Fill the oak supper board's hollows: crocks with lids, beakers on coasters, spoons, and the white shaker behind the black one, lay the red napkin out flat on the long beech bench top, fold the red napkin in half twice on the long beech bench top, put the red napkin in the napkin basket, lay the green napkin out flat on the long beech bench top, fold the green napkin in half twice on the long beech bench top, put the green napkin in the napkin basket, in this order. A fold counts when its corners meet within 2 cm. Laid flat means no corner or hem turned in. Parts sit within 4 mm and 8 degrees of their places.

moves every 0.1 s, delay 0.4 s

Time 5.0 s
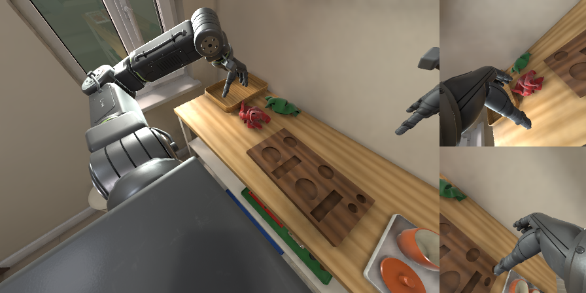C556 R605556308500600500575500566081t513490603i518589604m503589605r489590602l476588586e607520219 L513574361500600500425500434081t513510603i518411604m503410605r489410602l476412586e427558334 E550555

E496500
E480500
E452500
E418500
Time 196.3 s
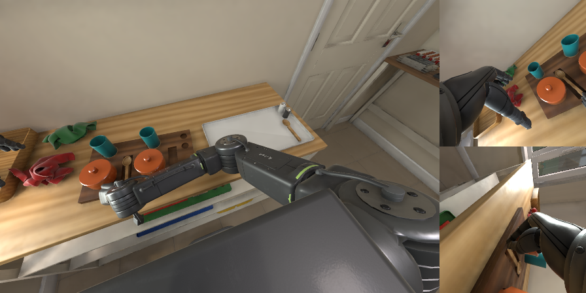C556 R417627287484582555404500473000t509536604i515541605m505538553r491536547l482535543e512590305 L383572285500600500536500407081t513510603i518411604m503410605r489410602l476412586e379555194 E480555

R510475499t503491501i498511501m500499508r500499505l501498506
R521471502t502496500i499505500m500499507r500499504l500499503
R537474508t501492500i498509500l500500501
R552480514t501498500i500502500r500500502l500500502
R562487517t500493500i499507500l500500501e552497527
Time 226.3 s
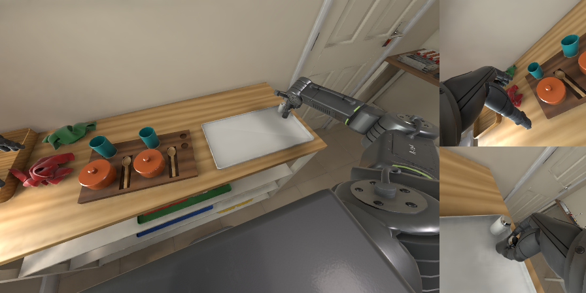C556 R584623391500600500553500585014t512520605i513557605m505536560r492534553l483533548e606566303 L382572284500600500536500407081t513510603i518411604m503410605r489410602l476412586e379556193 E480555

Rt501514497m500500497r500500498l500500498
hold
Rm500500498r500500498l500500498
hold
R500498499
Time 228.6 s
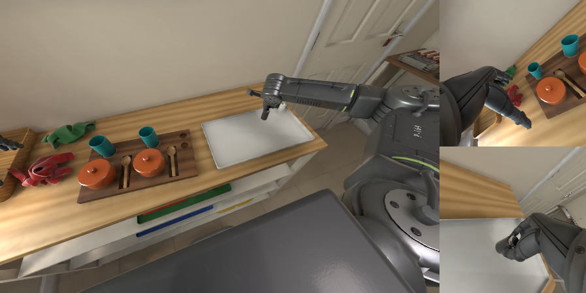C556 R548611373500600500547500588015t512520605i513557605m505537553r491535547l482535543e598549313 L382571284500600500536500407081t513510603i518411604m503410605r489410602l476412586e379555193 E480555

R443499478499496500500e447477523
R442498479499496500500e443476520
R441498479499496500500e437472516
R440499478500496500500e431469512
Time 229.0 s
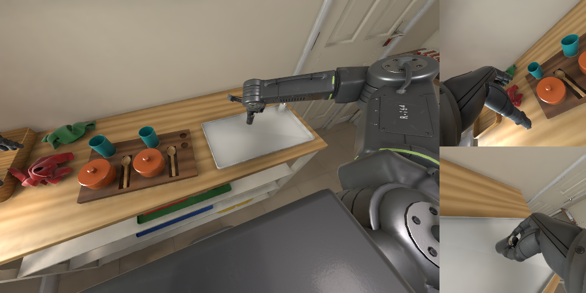C556 R530611366500600500544500590015t512520605i513557605m505537553r491535547l482535543e585540321 L383571284500600500536500407081t513510603i518411604m503410605r489410602l476412586e379555193 E480555

R440499478500496500500e426467506
R440499478500496500500e427472501
R440500479500496500500e432483498
R441500479500496501500e434487494
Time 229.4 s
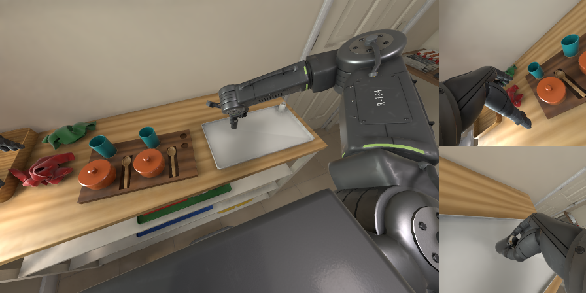C556 R512611359500600500540500592015t512520605i513557605m505537553r491535547l482535543e567532326 L383571284500600500536500407081t513510603i518411604m503410605r489410602l476412586e379555193 E480555

R442501478500496501500e438494492
R444502476500496501500e443501491
R447505476e449509491
R452508477e455514491
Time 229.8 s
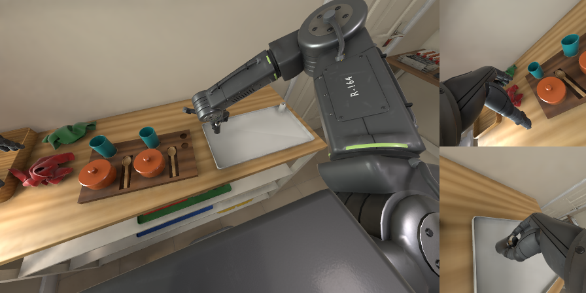C556 R493612352501600500536500593015t512520605i513557605m505537553r491535547l482535543e545525326 L383571284500600500536500407081t513510603i518411604m503410605r489410602l476412586e379555193 E480555

R460509479e461514492
R468509482
R476507485
R483505489
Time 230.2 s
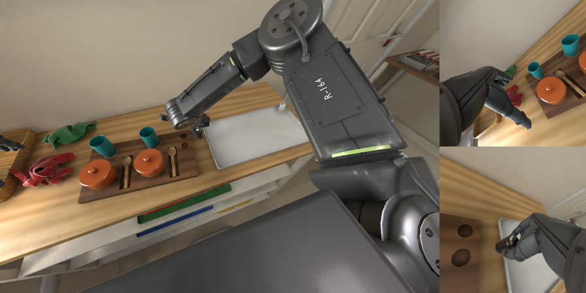C556 R475613345500600500533500594015t512520605i513557605m505537553r491535547l482535543e528526323 L383571284500600500536500407081t513510603i518411604m503410605r489410602l476412586e379555193 E480555

hold
R496501497
hold
hold
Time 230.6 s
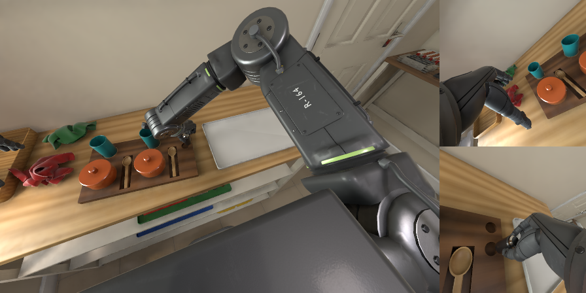C556 R465616340500600500533500595015t512520605i513557605m505537553r491535547l482535543e520530321 L383572284500600500536500407081t513510603i518411604m503410605r489410602l476412586e379556193 E480555

R501499499
hold
hold
hold
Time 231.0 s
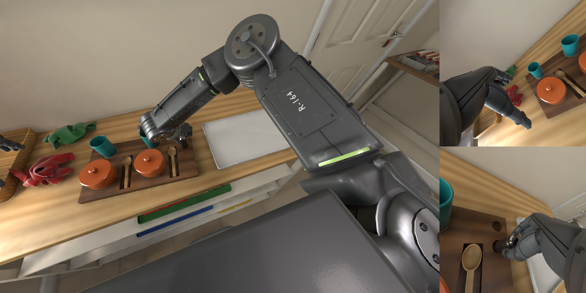C556 R463617338500600500532500595015t512520605i513557605m505537553r491535547l482535543e518530320 L383572284500600500536500407081t513510603i518411604m503410605r489410602l476412586e379556193 E480555

R502499500
R503499500
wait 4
R501500501
R501502502
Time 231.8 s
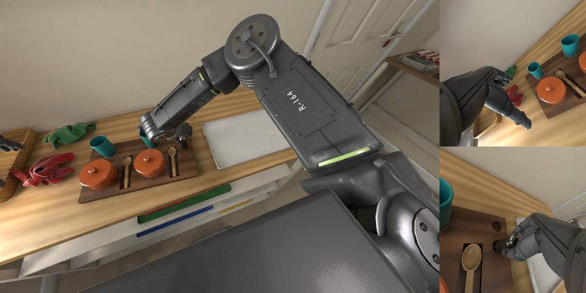C556 R463617339500600500532500595015t512520605i513557605m505537553r491535547l482535543e519530320 L383572284500600500536500407081t513510603i518411604m503410605r489410602l476412586e379556193 E480555

R501503503
R501505503
R501505503
R501505501
hold
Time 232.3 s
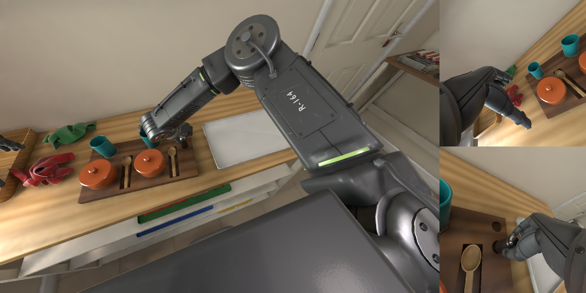C556 R463617339500600500532500595015t512520605i513557605m505537553r491535547l482535543e519531320 L383572284500600500536500407081t513510603i518411604m503410605r489410602l476412586e379556193 E480555

hold
hold
hold
R501500500
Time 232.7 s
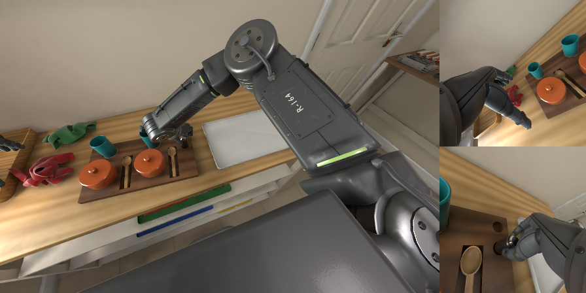C556 R463619340500600500532500595015t512520605i513557605m505537553r491535547l482535543e518532321 L383572284500600500536500407081t513510603i518411604m503410605r489410602l476412586e379556193 E480555

R500501499
R500502499
R500503499
R501503500
R501504500
R501504499
R501504499
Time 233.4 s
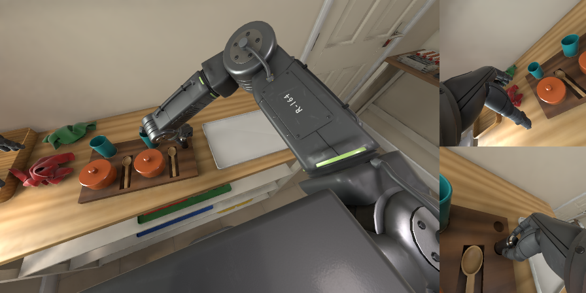C556 R463620340500600500532500595015t512520605i513557605m505537553r491535547l482535543e518533321 L383572284500600500536500407081t513510603i518411604m503410605r489410602l476412586e379556193 E480555

R501504499
R502504500
hold
hold
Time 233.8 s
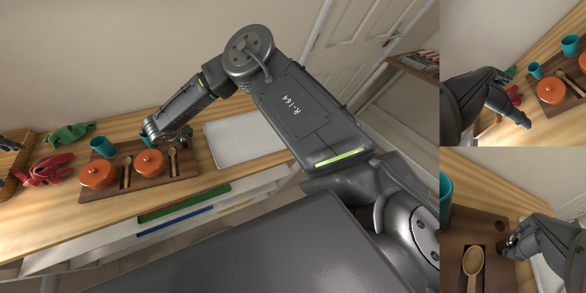C556 R463621340500600500532500595015t512520605i513557605m505537553r491535547l482535543e518534321 L383572284500600500536500407081t513510603i518411604m503410605r489410602l476412586e379556193 E480555

R502501499
hold
R501499500
hold
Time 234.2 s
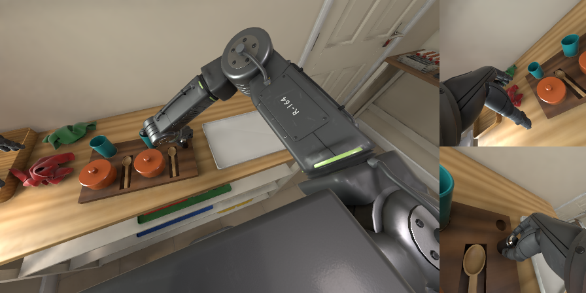C556 R463622340500600500532500595015t512520605i513557605m505537553r491535547l482535543e518535321 L383572284500600500536500407081t513510603i518411604m503410605r489410602l476412586e379556194 E480555

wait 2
Rt502514496i502487497r500501500
hold
R502500499t501512497i501490497
Rt500504499i500496499
Rt500499500i500500499r500499500
Rt500499500i500501500
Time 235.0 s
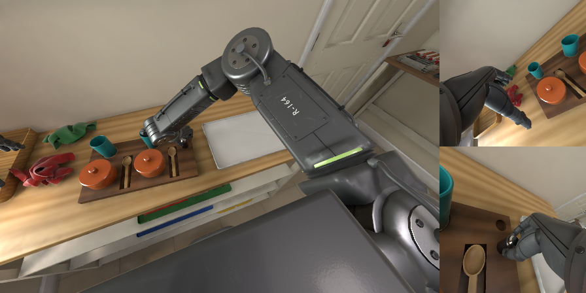C556 R463622340500600500532500595015t512520604i513557605m505537553r491536547l482535543e518535321 L383572284500600500536500407081t513510603i518411604m503410605r489410602l476412586e379556194 E480555

Rt500498500i500502500
Rt500498500i500502500
Rt500495500i500505500m500500501r500500501l500500501
Rt500492500i500509500m500499505
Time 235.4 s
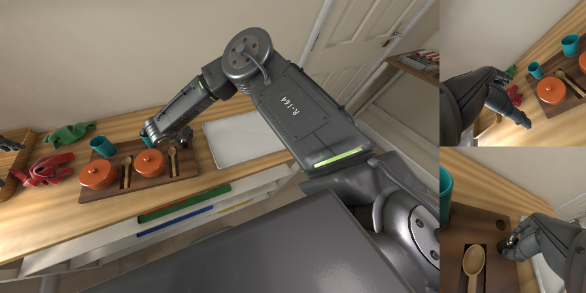C556 R463622340500600500532500595017t512518604i512558605m505537553r491536547l482535543e518535321 L383572284500600500536500407081t513510603i518411604m503410605r489410602l476412586e379556193 E480555

Rt500494500m500500505r500499505l500498504
Rm500500505r500499504l500499503
Rm500500505
Rr500500502l501499502
Rl501499503
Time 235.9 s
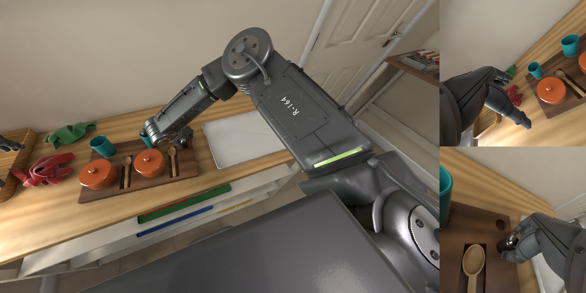C556 R463622340500600500532500595027t512512604i512565605m505537556r492535549l482535544e518535321 L383572284500600500536500407081t513510603i518411604m503410605r489410602l476412586e379556193 E480555

Rr500500502
Rr500500502
Rl500500501
hold
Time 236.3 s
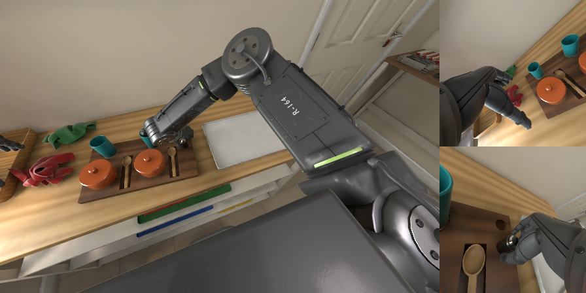C556 R463622340500600500532500595030t512510604i512568605m505537562r492534553l482533548e518535321 L383572284500600500536500407081t513510603i518411604m503410605r489410602l476412586e379556193 E480555

hold
R501494499
R501488499
R502478500
R505470502
R519469510
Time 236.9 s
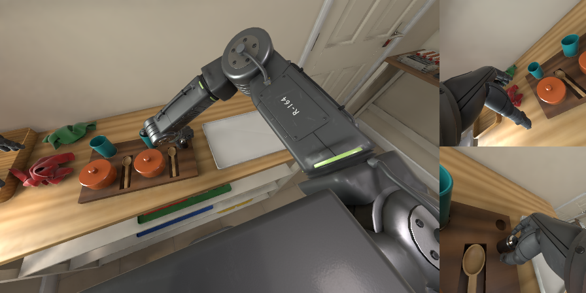C556 R463622340500600500532500595030t512510604i512568605m505537562r492534555l482533550e518535321 L383572284500600500536500407081t513510603i518411604m503410605r489410602l476412586e379556193 E480555

R534472519e534477506
R548478526e544478508
R556483530e550481508
R560488529500501500500e552486507
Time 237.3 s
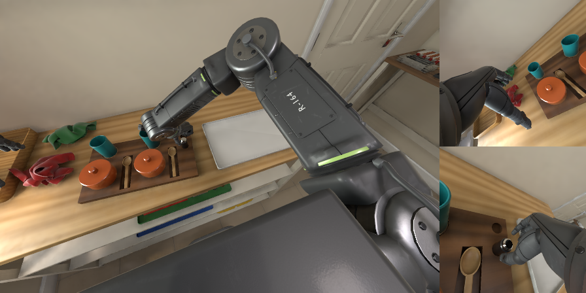C556 R464614341500600500532500595030t512510604i512568605m505537562r492534555l482533550e521530321 L383572284500600500536500407081t513510603i518411604m503410605r489410602l476412586e379556193 E480555

R562493528e553491505
R562497527500502499500e552494503
R563499527e551497501
R562501527500502499500e550499499
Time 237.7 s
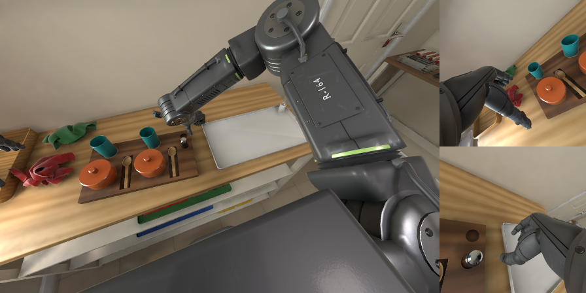C556 R479609350499600500532500595030t512510604i512568605m505537562r492534555l482533550e536523324 L383572284500600500536500407081t513510603i518411604m503410605r489410602l476412586e379556193 E480555

R562502526500502500500
R562503526500502500500e555512496
R562502526500502500500e559520494
R563502527e560525492
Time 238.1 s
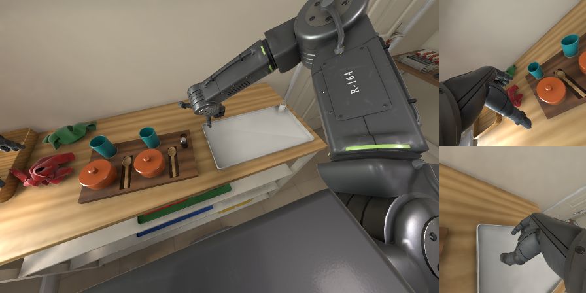C556 R498608359500600500534500594030t512510604i512568605m505537562r492534555l482533550e552522325 L383572284500600500536500407081t513510603i518411604m503410605r489410602l476412586e379556193 E480555

R563501528500502500500e558528489
R564500528500502500500e553525486
R564500527e549525483
R564499527501502499500e545526481
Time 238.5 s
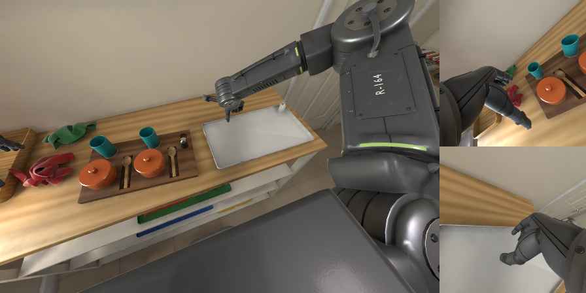C556 R517608368500600499536501593030t512510604i512568605m505537562r492534555l482533550e570526324 L383572284500600500536500407081t513510603i518411604m503410605r489410602l476412586e379556193 E480555

R563499527501502499500e539524481
R563500527e534525482
R564501527501502500500e529520482
R565502527501502500500
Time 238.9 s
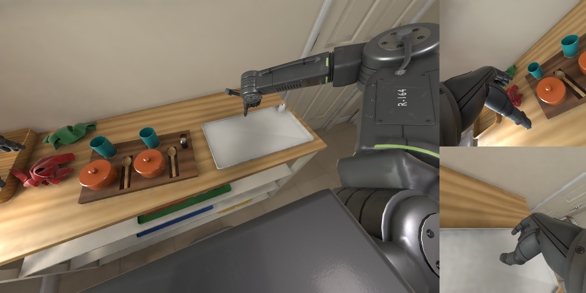C556 R536609377499600499537501593030t512510604i512568605m505537562r492534555l482533550e587534319 L383572284500600500536500407081t513510603i518411604m503410605r489410602l476412586e379556193 E480555

R564502527501503500500
R561504526
R557508525
R548512523
